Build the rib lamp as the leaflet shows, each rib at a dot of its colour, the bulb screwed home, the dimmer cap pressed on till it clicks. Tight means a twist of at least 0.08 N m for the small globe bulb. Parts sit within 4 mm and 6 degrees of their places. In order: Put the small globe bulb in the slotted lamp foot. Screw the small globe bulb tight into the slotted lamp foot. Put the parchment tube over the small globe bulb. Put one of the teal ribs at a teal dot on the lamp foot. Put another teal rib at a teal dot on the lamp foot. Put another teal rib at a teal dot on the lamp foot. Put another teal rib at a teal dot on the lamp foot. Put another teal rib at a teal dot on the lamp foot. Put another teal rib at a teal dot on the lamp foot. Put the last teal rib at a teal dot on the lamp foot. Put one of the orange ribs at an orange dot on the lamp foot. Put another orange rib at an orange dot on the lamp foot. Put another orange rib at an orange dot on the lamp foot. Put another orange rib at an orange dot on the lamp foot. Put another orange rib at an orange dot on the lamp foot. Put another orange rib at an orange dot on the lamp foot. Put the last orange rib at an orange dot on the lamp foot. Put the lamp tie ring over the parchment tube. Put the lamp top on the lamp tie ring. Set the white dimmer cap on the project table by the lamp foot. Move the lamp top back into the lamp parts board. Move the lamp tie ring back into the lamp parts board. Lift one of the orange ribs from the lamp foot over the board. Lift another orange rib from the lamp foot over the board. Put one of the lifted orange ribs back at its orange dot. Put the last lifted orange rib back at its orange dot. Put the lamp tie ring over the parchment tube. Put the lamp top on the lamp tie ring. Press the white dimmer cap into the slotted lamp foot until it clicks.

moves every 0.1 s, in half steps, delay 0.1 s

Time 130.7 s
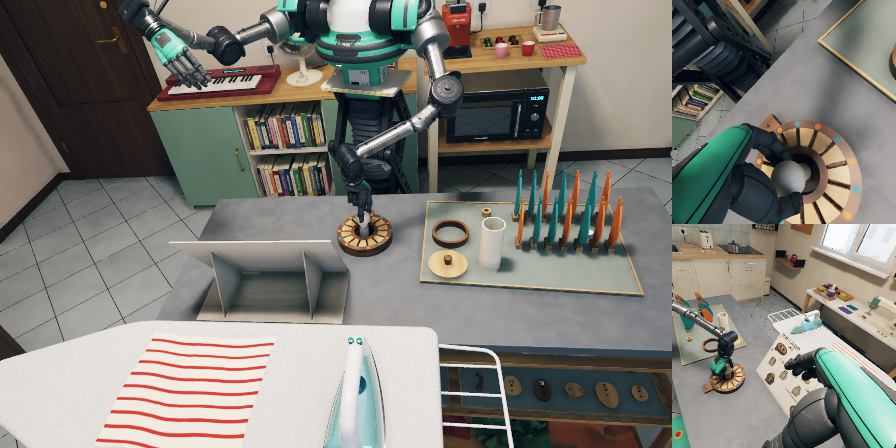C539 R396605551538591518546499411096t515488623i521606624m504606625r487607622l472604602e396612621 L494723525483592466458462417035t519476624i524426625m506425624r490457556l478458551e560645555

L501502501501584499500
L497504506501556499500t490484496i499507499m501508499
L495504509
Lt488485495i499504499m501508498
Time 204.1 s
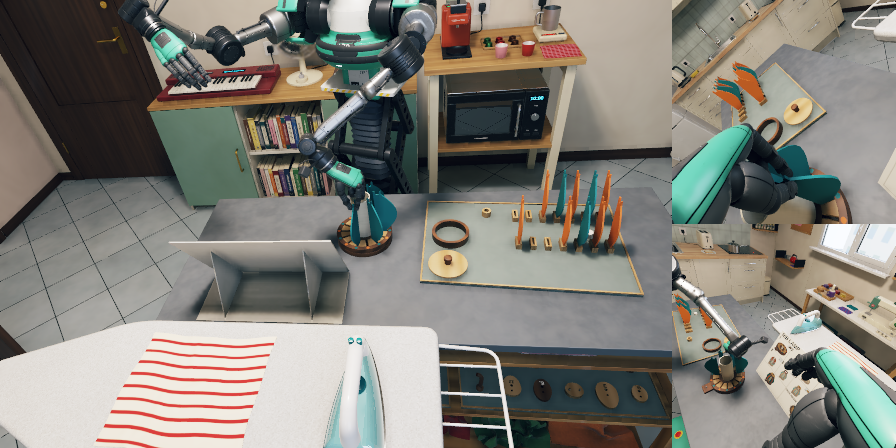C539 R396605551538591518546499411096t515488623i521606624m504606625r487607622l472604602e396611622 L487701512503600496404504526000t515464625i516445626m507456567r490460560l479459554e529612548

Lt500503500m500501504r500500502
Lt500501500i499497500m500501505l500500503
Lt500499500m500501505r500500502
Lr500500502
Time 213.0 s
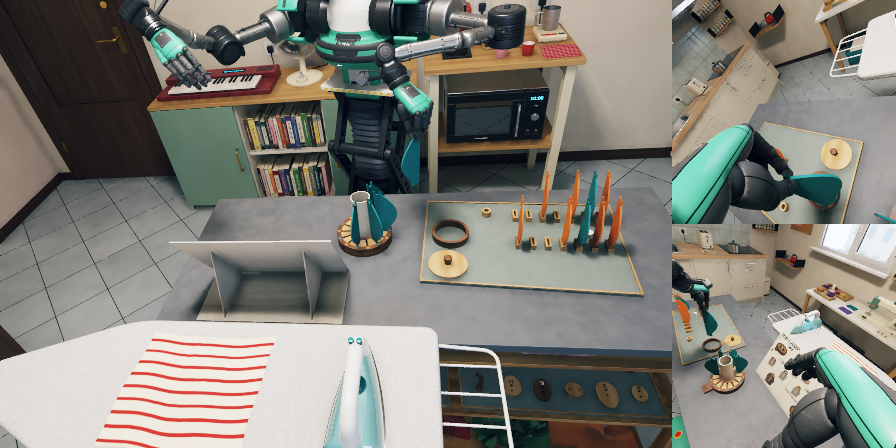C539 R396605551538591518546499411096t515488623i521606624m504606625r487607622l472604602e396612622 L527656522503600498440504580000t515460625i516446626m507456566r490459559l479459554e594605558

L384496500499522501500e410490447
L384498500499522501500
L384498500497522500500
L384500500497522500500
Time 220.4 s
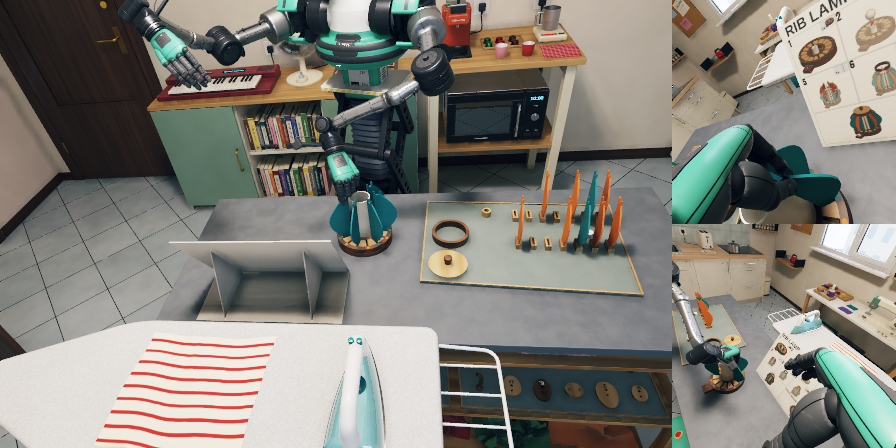C539 R396605551538591518546499411096t515488623i521606624m504606625r487607622l472604602e396611622 L478702521498600491463508592000t515461625i516445626m507456566r490459559l479459554e549623546

Lt500502500i500499499
Lt500502500i499495500
Lt500503499i498489500m500500501r500500501l500500501
Lt500503499i498487500m500501504r500500502l500502503
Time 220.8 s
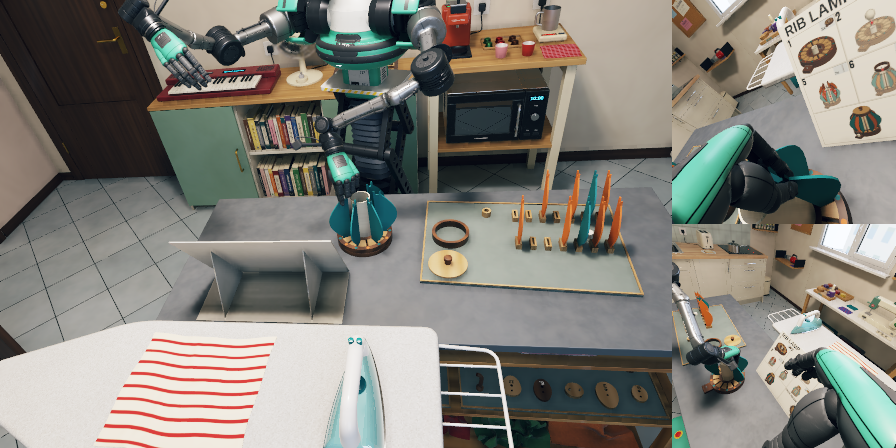C539 R396605551538591518546499411096t515488623i521606624m504606625r487607622l472604602e396611622 L479702521498600491463508592000t515465625i516446626m507456566r490459559l479459554e549623546

Lt500502499i500495498m500500506
Lt500501500i500501499m500501505r500500502l501502503
Lt500499500m499501503r500500502l501501502
Lm499500502r500500502
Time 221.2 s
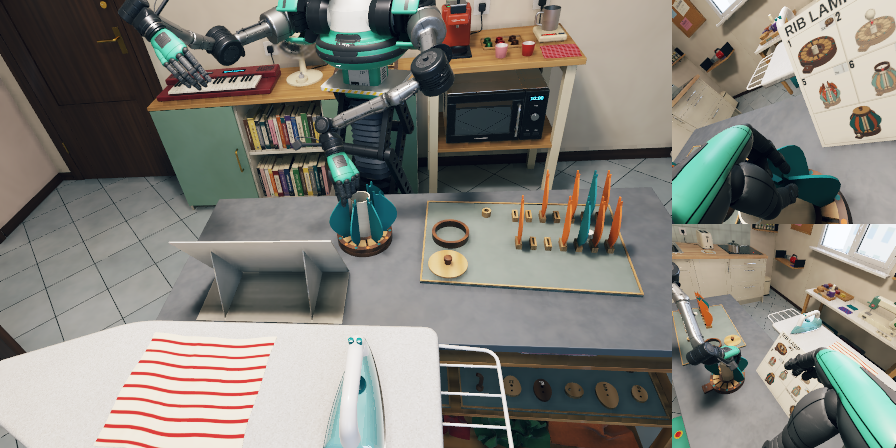C539 R396605551538591518546499411096t515488623i521606624m504606625r487607622l472604602e396611622 L479702521498600491463508592004t515467624i516438625m507456571r490459562l478461557e549623546

Lm500500502r500500502l500500502
Lr500500502
Lm500500501
Lr500501501
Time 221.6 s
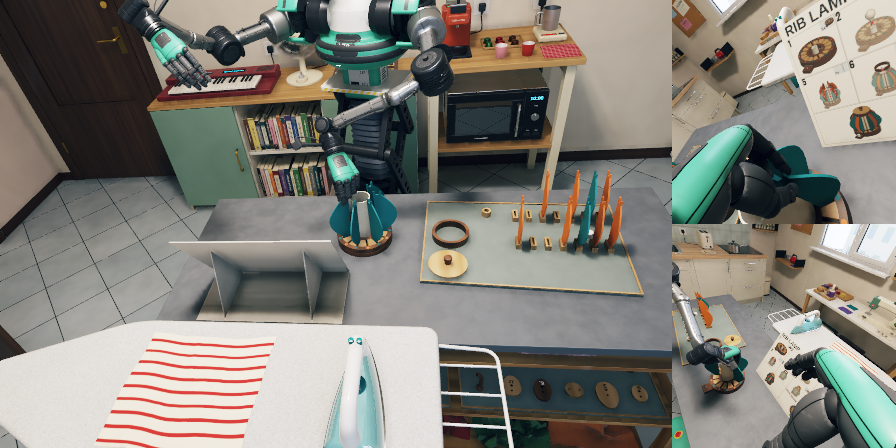C539 R396605551538591518546499411096t515488623i521606624m504606625r487607622l472604602e396611622 L479702521498600491463508592002t515466624i516440625m507457574r490459565l479461559e549623546

Lr500501501
L501496501
L501474501
L506450500500498500500
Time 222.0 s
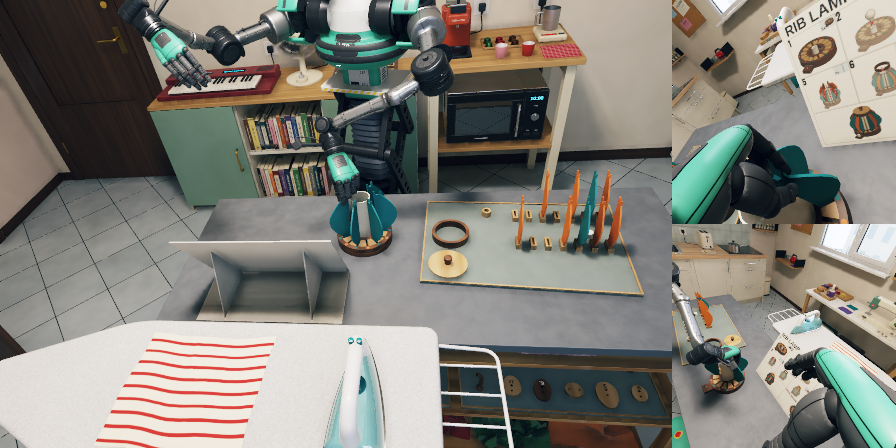C539 R396605551538591518546499411096t515488623i521606624m504606625r487607622l472604602e396611622 L479701521498600491463508592002t515466624i516440625m506457574r490460566l479461559e550623545

L534446493501494499500
L570462487503488500500
L597480482503484500500
L608492479503482500500
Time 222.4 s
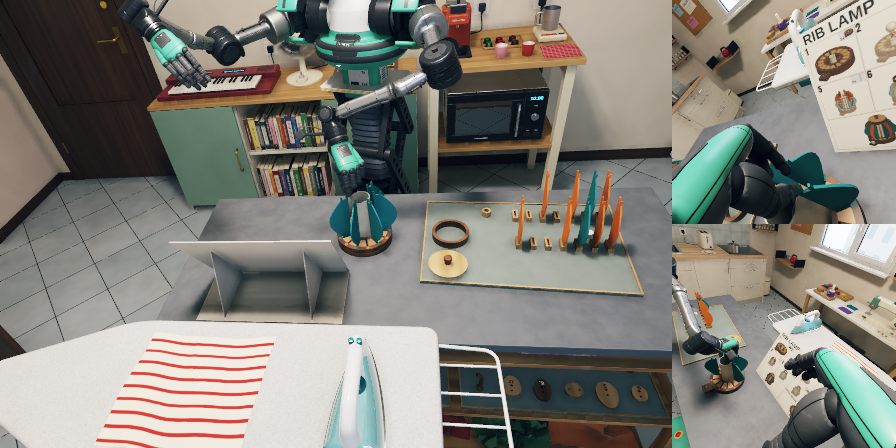C539 R396605551538591518546499411096t515488623i521606624m504606625r487607622l472604602e396611622 L485693520498600491459507591002t515466624i516440625m506457574r490460566l479461559e557619545

L611500479501480499500
L611500479501480499500
L610500480503480500500
L611500479503480500500
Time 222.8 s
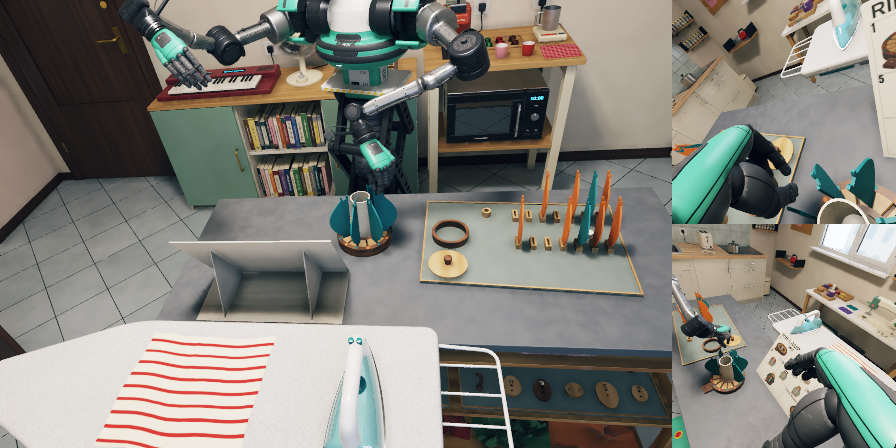C539 R396605551538591518546499411096t515488623i521606624m504606625r487607622l472604602e396611622 L511692515499600492446506584002t515466624i516440625m506457574r490460566l479461559e579616550

L611500479503482500500
L611500479501482499500
L611500479501480499500
L610500480503480500500
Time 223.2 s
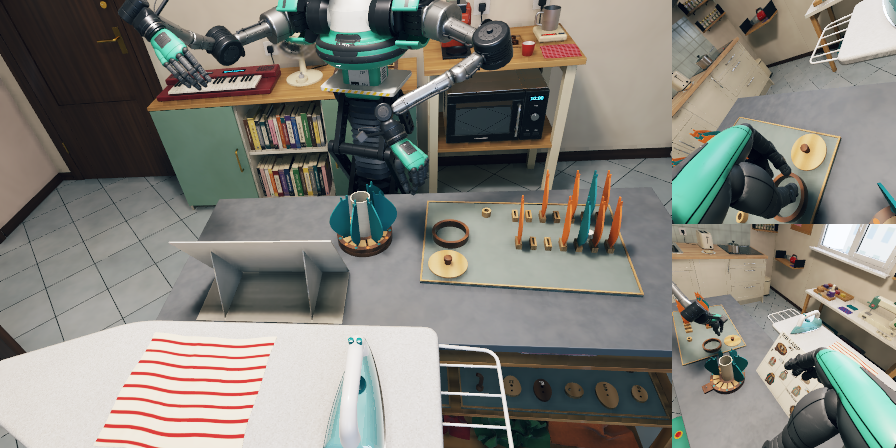C539 R396605551538591518546499411096t515488623i521606624m504606625r487607622l472604602e396611622 L531692511500600494436505577002t515466624i516440625m506457574r490460566l479461559e592614556

L608498479503480500500
L610498477501482499500
L611500479501482499500
L611500479503482500500
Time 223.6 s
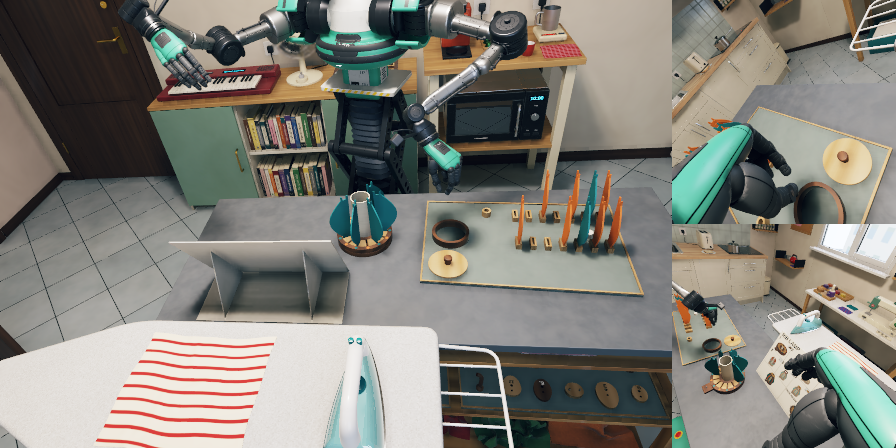C539 R396605551538591518546499411096t515488623i521606624m504606625r487607622l472604602e396611622 L557692506501600495425504566002t515466624i516440625m506457574r490460566l479461559e606612569

L611500479501480501500
L610498477500480500500
L610498477501480499500
L610498477503482500500
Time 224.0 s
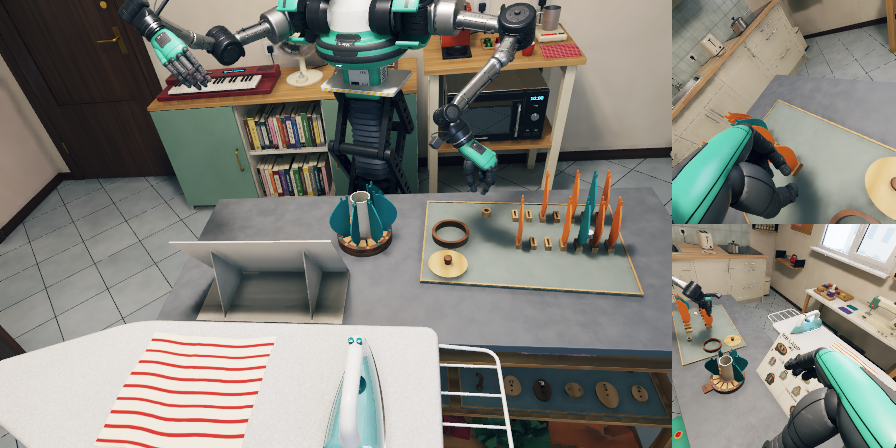C539 R396605551538591518546499411096t515488623i521606624m504606625r487607622l472604602e396611622 L577692503501600497418503557002t515466624i516440625m506457574r490460566l479461559e611611575

L611500479501482501500
L611500479500480500500
L611498479500480500500
L610498477501482499500
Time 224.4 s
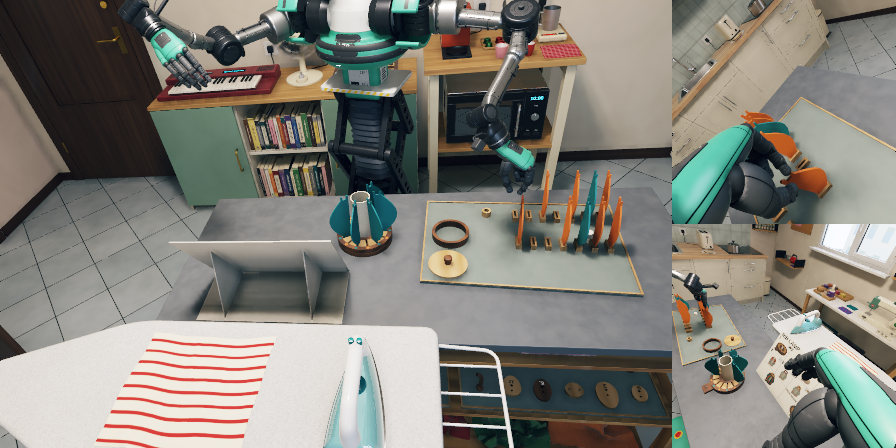C539 R396605551538591518546499411096t515488623i521606624m504606625r487607622l472604602e396611622 L603692498501600498410501544002t515466624i516440625m506457574r490460566l479461559e615610581

L611498479501482499500
L611498479500482500500
L613498477501480501500
L610498477501480501500t500502500i500498500
